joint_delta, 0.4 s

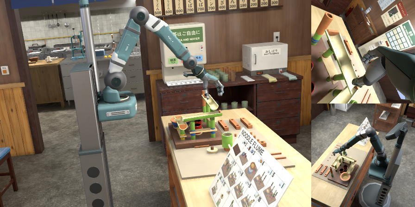R joints -5 21 121 -4 -19, 587 54 260, 12 -19 -97, 93 35 5, 66, tips 15 7 124, 23 87 125, 7 87 125. Torso joints 751. Base. Camera 108 -1681 736, 8 96 -27, 99 -11 -8

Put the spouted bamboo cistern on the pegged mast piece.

R594537517421371501t500500500i500500500m500500500 B500500500
